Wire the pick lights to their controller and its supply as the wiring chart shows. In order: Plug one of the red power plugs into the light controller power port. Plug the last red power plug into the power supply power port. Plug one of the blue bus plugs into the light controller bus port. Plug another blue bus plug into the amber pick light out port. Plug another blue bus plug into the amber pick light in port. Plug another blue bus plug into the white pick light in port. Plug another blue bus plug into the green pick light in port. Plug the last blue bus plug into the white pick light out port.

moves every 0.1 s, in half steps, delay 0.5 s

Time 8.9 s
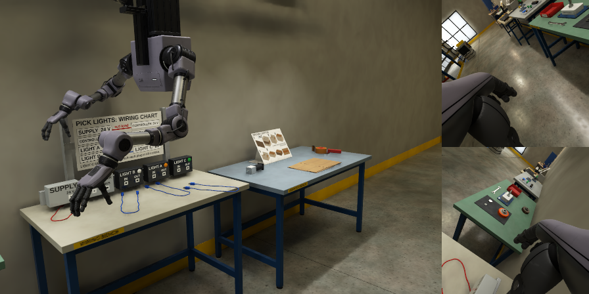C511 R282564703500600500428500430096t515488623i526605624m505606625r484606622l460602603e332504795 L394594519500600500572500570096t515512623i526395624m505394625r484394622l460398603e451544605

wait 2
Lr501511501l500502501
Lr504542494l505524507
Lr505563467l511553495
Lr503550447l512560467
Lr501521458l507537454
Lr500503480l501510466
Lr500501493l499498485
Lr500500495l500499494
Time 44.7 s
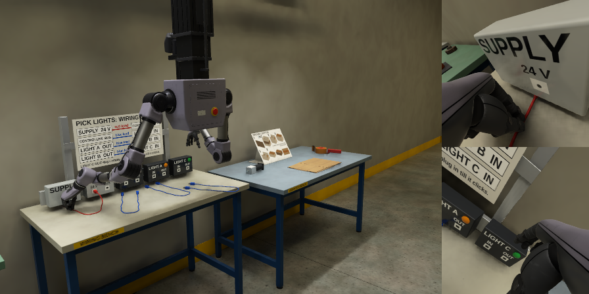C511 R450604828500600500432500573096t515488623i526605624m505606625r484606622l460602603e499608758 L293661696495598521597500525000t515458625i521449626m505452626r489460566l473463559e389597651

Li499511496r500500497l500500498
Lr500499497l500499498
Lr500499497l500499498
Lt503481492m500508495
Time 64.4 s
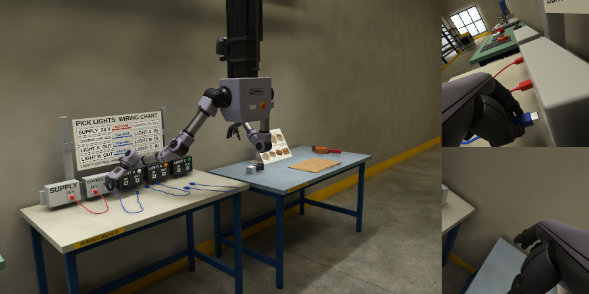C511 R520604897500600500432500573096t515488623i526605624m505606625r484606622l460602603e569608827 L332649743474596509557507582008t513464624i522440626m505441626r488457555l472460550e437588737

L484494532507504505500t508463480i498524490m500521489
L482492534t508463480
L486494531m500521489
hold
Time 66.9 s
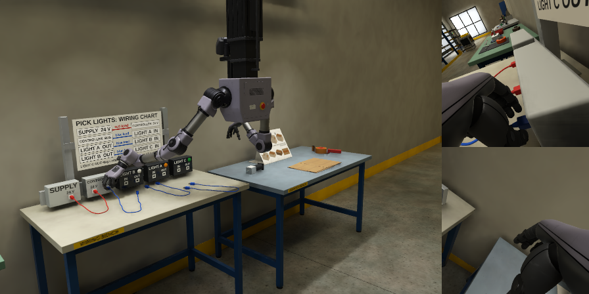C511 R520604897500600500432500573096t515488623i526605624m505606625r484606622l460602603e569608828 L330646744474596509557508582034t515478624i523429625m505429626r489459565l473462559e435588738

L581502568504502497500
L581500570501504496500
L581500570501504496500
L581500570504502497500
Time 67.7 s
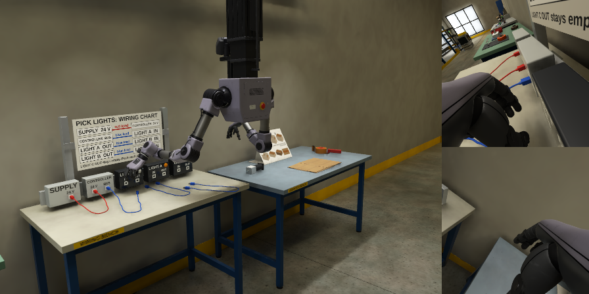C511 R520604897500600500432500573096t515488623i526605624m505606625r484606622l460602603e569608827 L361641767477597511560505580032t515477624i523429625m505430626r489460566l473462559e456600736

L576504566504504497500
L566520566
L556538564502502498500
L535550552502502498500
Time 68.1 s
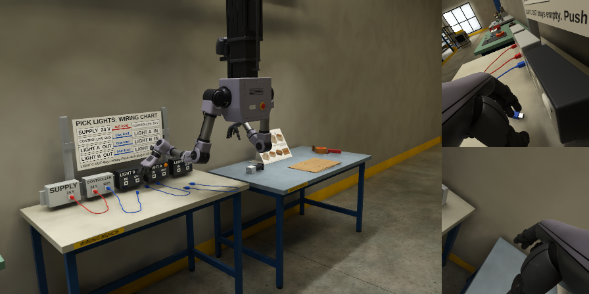C511 R520604897500600500432500573096t515488623i526605624m505606625r484606622l460602603e569608827 L379641782478597513560503580032t515477624i523430625m505430626r489460566l473462559e470605746

L512550532
L501532516
L499512506
hold
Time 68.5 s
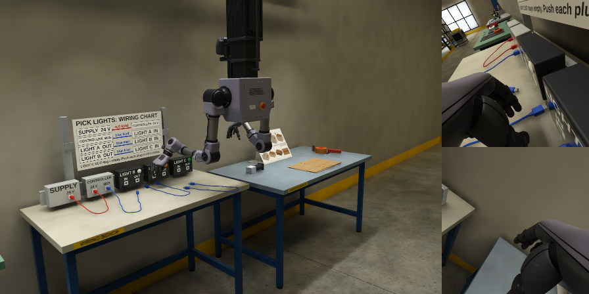C511 R520604897500600500432500573096t515488623i526605624m505606625r484606622l460602603e569608827 L394645796480597515562501578032t515477624i523430625m505430626r489460566l473462559e484607759

hold
hold
hold
L488514513502502500500
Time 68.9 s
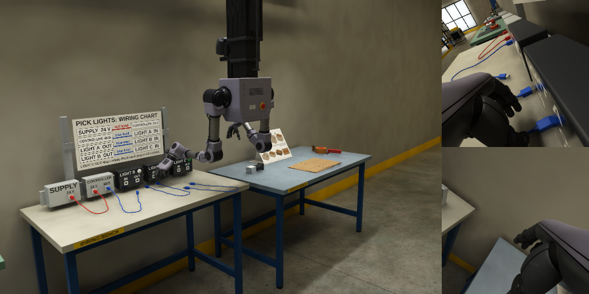C511 R520604897500600500432500573096t515488623i526605624m505606625r484606622l460602603e569608827 L396652801480597515562500578032t515477624i523430625m505430626r489460566l473462559e486607763

L476528525t500498500i500501500m500502500
L476532525t500495500i500505500m500506500
L485530517
L494528509t500496500i500505500m500506500
L497522505t500496500i500505500m500506500
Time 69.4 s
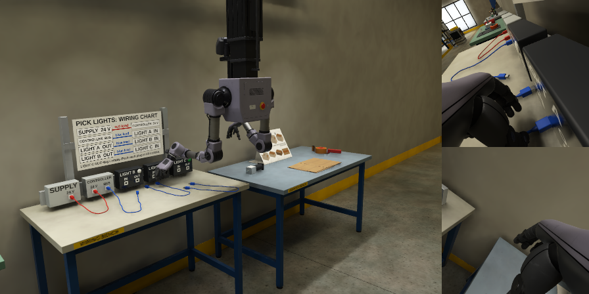C511 R520604897500600500432500573096t515488623i526605624m505606625r484606622l460602603e569608827 L396652801480597516563500578032t515477624i523430625m505430626r489460566l473462559e485606763

L500512500t500496500i500505500m500506500
Lt500496500i500505500m500506500
Lt500496500i500505500m500506500
Lt499500500i500505500m500506500
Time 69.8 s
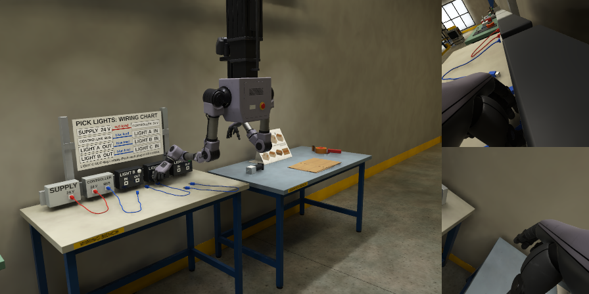C511 R520604897500600500432500573096t515488623i526605624m505606625r484606622l460602603e569608827 L392659806481597516563499578023t515472624i522434625m505435626r489460566l473462559e480605767

Lt500493498i500504499m500503498
Lt502477492i499510496m500509495r500500498l500500498
Lt505464483i499515493m500514491r500500497
L500502500t505462481i499518492m500517490l500500497
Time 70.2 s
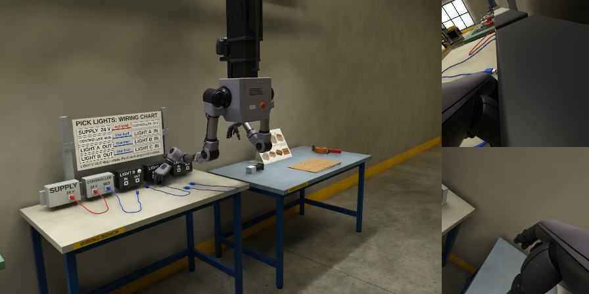C511 R520604897500600500432500573096t515488623i526605624m505606625r484606622l460602603e569608827 L391661806480597517563500578013t515469625i522439626m505442626r489460566l473462559e480605767

Li498520491m500519489r500500497
Lt505464482r500500497l500500498
L502500498m500520489l500500498
L505490495t506463481r500500497l500500498
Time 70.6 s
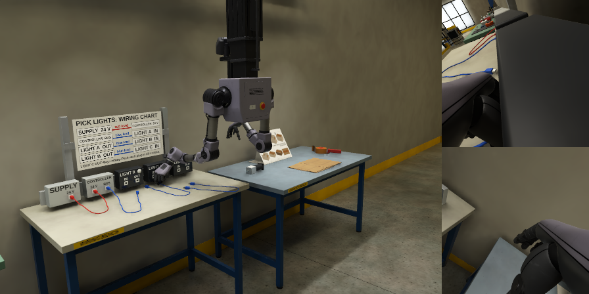C511 R520604897500600500432500573096t515488623i526605624m505606625r484606622l460602603e569608827 L391661806480597517563499578009t515467624i521441625m505444625r489460565l473462558e480605767

L510474488500502502500
L511454473500504502500i498521491m500521488r500499497l500499498
L511442455500508500500
L504432440500512500500
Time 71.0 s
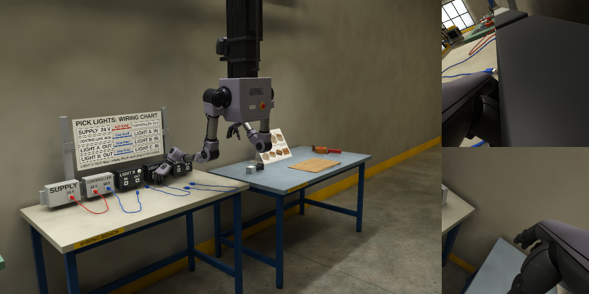C511 R520604897500600500432500573096t515488623i526605624m505606625r484606622l460602603e569608827 L391661806480597517563499578008t514465624i522441625m505443626r489460561l473462556e480605767

L505432432498514500500r500499499l500499498
L504444440498512500500
L504458456500508500500
L501476475
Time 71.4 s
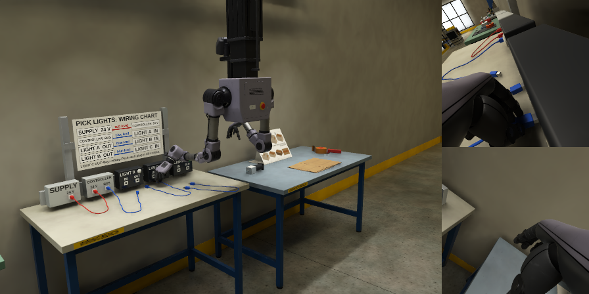C511 R520604897500600500432500573096t515488623i526605624m505606625r484606622l460602603e569608828 L394654802480597517565500576008t514465624i522441625m505443626r488459558l473461553e484607760

hold
L500500500500500500500
hold
hold
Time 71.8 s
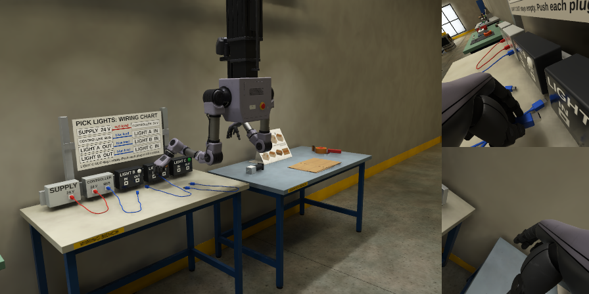C511 R520604896500600500432500573096t515488623i526605624m505606625r484606622l460602603e569608828 L395641788482597518572500570008t514465624i522441625m505443626r488458557l472460551e486607746

B500491500
B500476499
B500460499
B500451499
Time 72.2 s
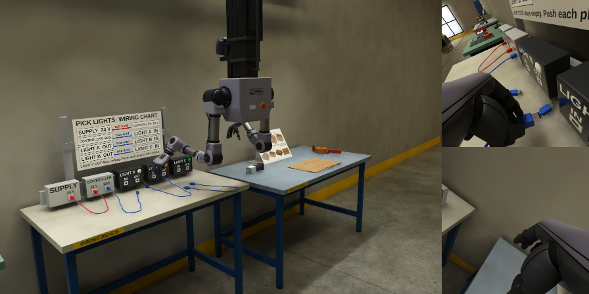C511 R520604897500600500432500573096t515488623i526605624m505606625r484606622l460602603e569608828 L395639786482597519572500569008t514465624i522441625m505443626r488458556l472460551e485607745

B500452499
B500459499
B500475499
B500491500
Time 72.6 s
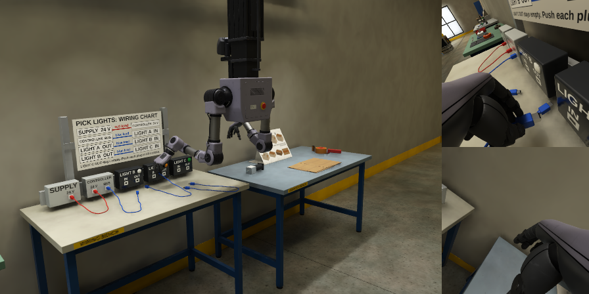C511 R525604900500600500432500573096t515488623i526605624m505606625r484606622l460602603e575608834 L399639790482597519572500569008t514465624i522441625m505443626r488458556l472460551e492607751

hold
hold
hold
hold
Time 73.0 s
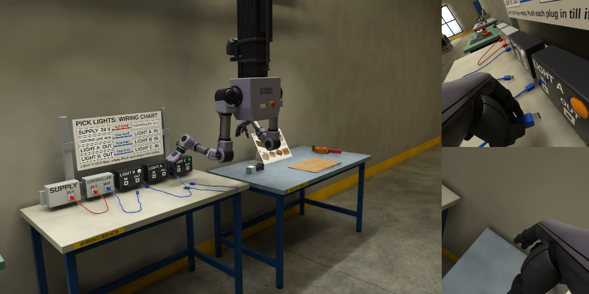C511 R540604915500600500432500573096t515488623i526605624m505606625r484606622l460602603e589608846 L414639805482597519572500569008t514465624i522441625m505443626r488458556l472460551e505607764

hold
L490536510495490505500
L483566520490482510500
L489550518493488507500
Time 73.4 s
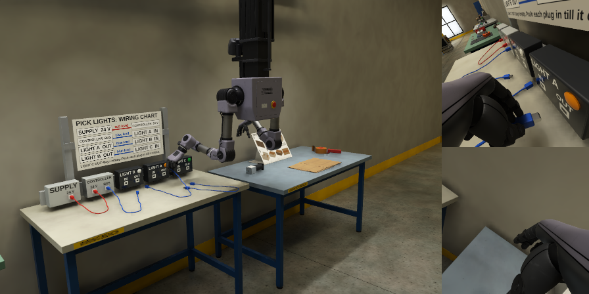C511 R540604915500600500432500573096t515488623i526605624m505606625r484606622l460602603e588608845 L414639805482597519572500569008t514465624i522441625m505443626r488458556l472460551e504607763

hold
L499502496
hold
hold
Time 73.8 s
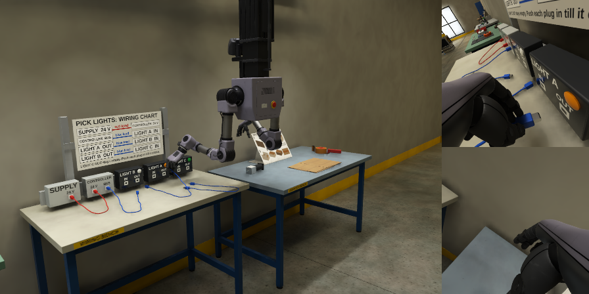C511 R540604914500600500432500573096t515488623i526605624m505606625r484606622l460602603e588608845 L412644806479597515569503572008t514465624i522441625m505443626r488458556l472460551e504608768

hold
L498500500
L498500498
hold
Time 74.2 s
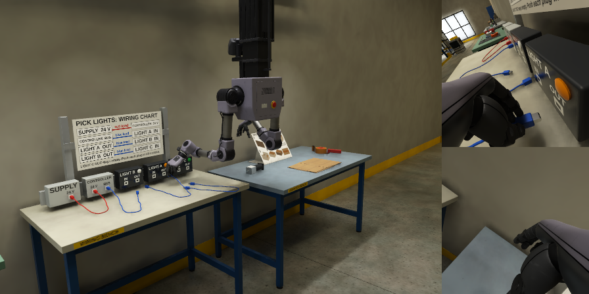C511 R540604915500600500432500573096t515488623i526605624m505606625r484606622l460602603e588608845 L412648807476596513566507575008t514465624i522441625m505443626r488458556l472460551e504608770

hold
hold
L490502512500492510500
L482502524500486520500
L479500529501492516500
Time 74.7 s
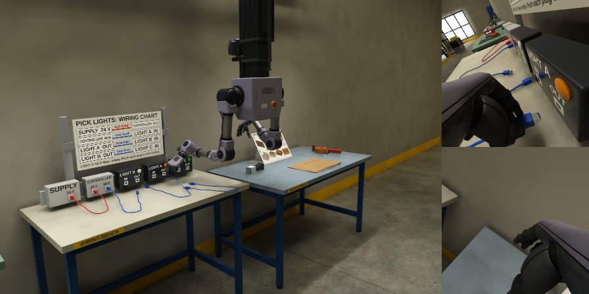C511 R540604915500600500432500573096t515488623i526605624m505606625r484606622l460602603e588608845 L411648807476596513566507574008t514465624i522441625m505443626r488458556l472460551e504607769

L482500522
L482500514
L486500513
L488500513
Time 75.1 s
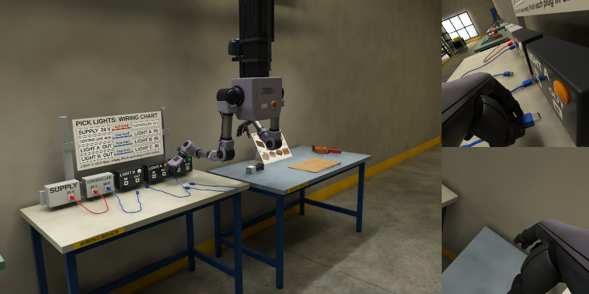C511 R540604915500600500432500573096t515488623i526605624m505606625r484606622l460602603e588608845 L409648810468594512562511578008t514465624i522441625m505443626r488458556l472460551e504607773

L489498514
L487494517502500502500
L486492521505502503500
L484490524505502503500
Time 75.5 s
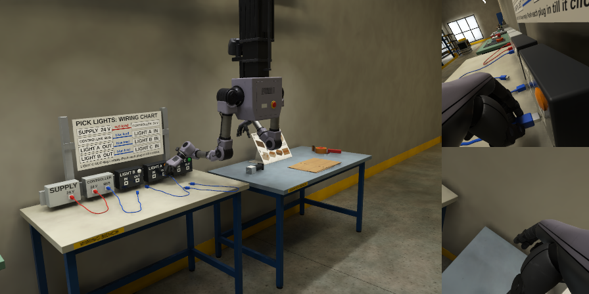C511 R540604915500600500432500573096t515488623i526605624m505606625r484606622l460602603e588608845 L405649814466593512561512578008t514465624i522441625m505443626r488458556l472460551e501607777

L483490528505502505500
L481490528
L484490524507504503500
L484490524
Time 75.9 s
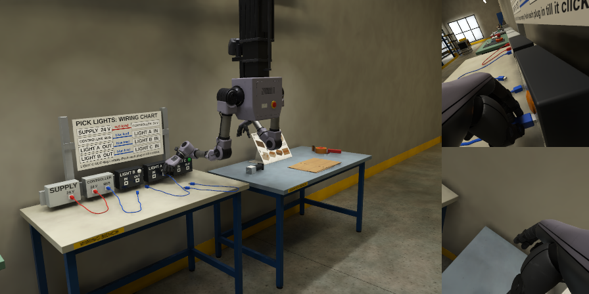C511 R540605914500600500432500573096t515488623i526605624m505606625r484606622l460602603e588608845 L404648815466593512561512578008t513464623i522441626m505443626r488458556l472460551e499606779

L486490523505502503500
L491494516502500502500
L495500507500500500500
L500504500498500498500
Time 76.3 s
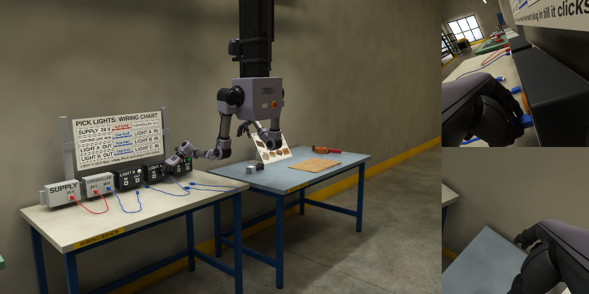C511 R541605914500600500432500573096t515488623i526605624m505606625r484606622l460602603e588608845 L403648816465593513561512578008t512464623i522440626m505442626r488458556l472460551e498606780

L503506495498500498500
L503506495
hold
hold
